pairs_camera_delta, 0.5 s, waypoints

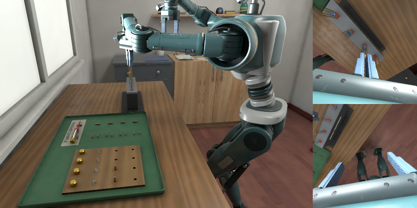R 71 -353 1163, 0 93 38, 55 -32 77, 110. L -136 -212 1174, 0 93 37, -67 -27 69, 6. Base. Camera 442, 0 -93 -38

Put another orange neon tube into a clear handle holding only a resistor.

R: position x=+0 y=+0 z=+0 | L: position x=+1 y=+4 z=+1 rotation rx=+0.1 ry=+0.0 rz=+0.1 grip=-6
